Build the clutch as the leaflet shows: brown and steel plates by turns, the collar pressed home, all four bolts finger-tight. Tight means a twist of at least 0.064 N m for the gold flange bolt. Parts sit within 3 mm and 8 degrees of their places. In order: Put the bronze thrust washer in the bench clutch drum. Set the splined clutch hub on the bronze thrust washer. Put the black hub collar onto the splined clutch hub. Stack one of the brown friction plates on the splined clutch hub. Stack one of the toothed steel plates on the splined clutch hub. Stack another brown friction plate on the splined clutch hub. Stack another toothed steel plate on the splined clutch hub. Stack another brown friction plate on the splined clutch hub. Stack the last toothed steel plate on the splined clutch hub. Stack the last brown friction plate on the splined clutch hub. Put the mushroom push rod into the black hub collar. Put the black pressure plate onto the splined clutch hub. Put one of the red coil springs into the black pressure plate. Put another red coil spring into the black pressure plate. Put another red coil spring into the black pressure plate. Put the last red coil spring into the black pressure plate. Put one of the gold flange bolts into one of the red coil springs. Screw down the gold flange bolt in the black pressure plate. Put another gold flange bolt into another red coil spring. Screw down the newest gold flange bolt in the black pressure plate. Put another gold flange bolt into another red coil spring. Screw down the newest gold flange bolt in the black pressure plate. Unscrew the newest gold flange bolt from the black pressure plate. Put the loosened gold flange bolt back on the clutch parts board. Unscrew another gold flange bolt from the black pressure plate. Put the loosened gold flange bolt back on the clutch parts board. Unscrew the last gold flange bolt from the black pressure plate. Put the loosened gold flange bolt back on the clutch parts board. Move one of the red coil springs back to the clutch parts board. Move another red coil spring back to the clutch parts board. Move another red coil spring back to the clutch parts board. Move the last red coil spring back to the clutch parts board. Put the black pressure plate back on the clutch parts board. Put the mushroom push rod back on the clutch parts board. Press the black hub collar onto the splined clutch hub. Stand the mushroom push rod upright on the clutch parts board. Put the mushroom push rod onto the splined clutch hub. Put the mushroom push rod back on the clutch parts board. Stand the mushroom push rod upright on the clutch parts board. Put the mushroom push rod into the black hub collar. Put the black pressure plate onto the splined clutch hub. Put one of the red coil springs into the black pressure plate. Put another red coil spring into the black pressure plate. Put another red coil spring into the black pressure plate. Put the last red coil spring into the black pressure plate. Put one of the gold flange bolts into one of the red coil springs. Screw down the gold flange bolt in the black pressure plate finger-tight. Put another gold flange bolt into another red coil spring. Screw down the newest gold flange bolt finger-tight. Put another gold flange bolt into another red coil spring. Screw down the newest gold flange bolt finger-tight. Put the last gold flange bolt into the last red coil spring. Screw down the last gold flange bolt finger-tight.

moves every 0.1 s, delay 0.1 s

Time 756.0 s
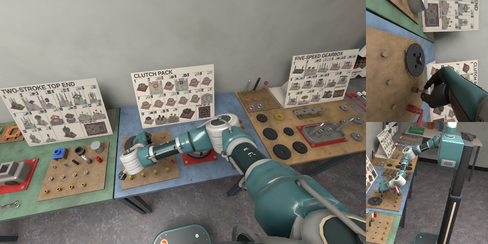C553 R465668341549578539437500578002t515535624i516559625m507545563r490543556l478542551e534598311 E489553

R500501499
R500501499
R499501499t501509498
R499502499
